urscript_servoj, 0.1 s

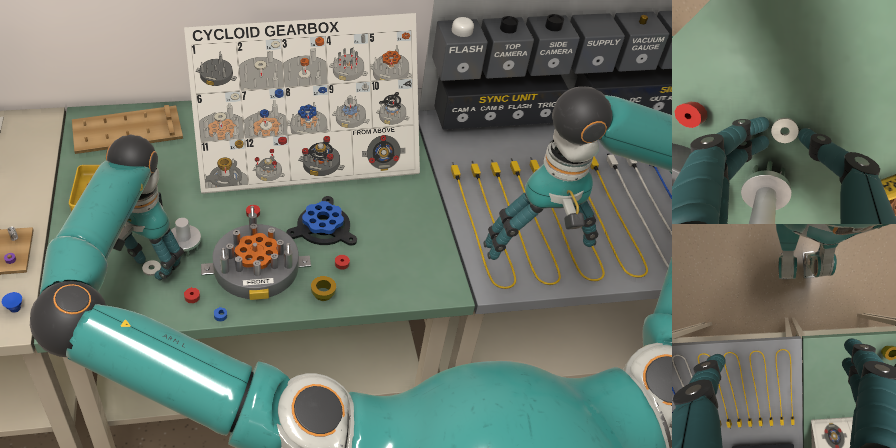R joints 139 66 -47 117 131 -115 7, 346 -136 205, 0 0 -100, 0 100 0, 126, tips 0 -75 146, 12 74 147, -12 74 147. L joints 134 98 -97 89 -75 89 71, 529 452 17, 0 0 -100, 60 80 0, 32, tips 0 25 145, 12 -24 147, -12 -24 147. Torso joints 279. Base. Camera -420 301 1081, 68 -12 -72, -13 -99 4
servoj([2.4245, 1.1587, -0.8241, 2.0400, 2.2864, -2.0127, 0.1152]) # right
rq_move(0) # right
set_thumb([0.000, -0.075, 0.146]) # right
set_index([0.012, 0.074, 0.147]) # right
set_middle([-0.012, 0.074, 0.147]) # right
servoj([2.3303, 1.7109, -1.7013, 1.5557, -1.3044, 1.5465, 1.2390]) # left
rq_move(191) # left
set_thumb([0.000, 0.025, 0.145]) # left
set_index([0.012, -0.024, 0.147]) # left
set_middle([-0.012, -0.024, 0.147]) # left
set_torso([0.279])
set_base([0.000, 0.000, 0.0000])

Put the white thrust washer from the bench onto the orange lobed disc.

servoj([2.4245, 1.1575, -0.8248, 2.0387, 2.2855, -2.0131, 0.1150]) # right
servoj([2.3262, 1.7102, -1.7027, 1.5567, -1.3057, 1.5412, 1.2395]) # left
rq_move(230) # left
set_thumb([0.000, 0.014, 0.145]) # left
set_index([0.012, -0.012, 0.147]) # left
set_middle([-0.012, -0.012, 0.147]) # left
